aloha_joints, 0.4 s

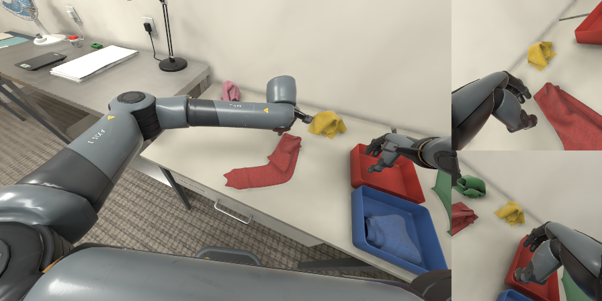R joints 110 134 -115 130 -114 54 -133, 431 -406 934, 8 -3 -100, 92 -37 8, 47, tips 17 15 123, 26 78 124, 6 78 124, -15 79 121. L joints 81 24 -76 92 52 -63 58, 577 -171 902, 1 -1 -100, -82 57 -1, 35, tips 17 -21 123, 26 -72 125, 6 -72 124, -15 -72 121. Torso joints 568. Base. Head 6 52. Camera 125 8 1315, 61 6 -79, 10 -99 0
[1.410, 0.412, -1.329, 1.604, 0.904, -1.097, 1.008, 0.37, 0.017, -0.021, 0.123, 0.026, -0.072, 0.125, 0.006, -0.072, 0.124, -0.015, -0.072, 0.121, 1.914, 2.345, -2.003, 2.277, -1.989, 0.942, -2.315, 0.49, 0.017, 0.015, 0.123, 0.026, 0.078, 0.124, 0.006, 0.078, 0.124, -0.015, 0.079, 0.121, 0.568, 0.000, 0.000, 0.000, 0.104, 0.908]

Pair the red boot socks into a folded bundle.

[1.315, 0.692, -1.310, 1.975, 0.954, -1.030, 0.847, 0.36, 0.017, -0.021, 0.123, 0.026, -0.073, 0.125, 0.006, -0.072, 0.124, -0.015, -0.073, 0.121, 1.915, 2.345, -2.001, 2.278, -1.988, 0.946, -2.315, 0.49, 0.017, 0.015, 0.123, 0.026, 0.078, 0.124, 0.006, 0.078, 0.124, -0.015, 0.078, 0.121, 0.567, 0.000, 0.000, 0.000, 0.102, 0.907]
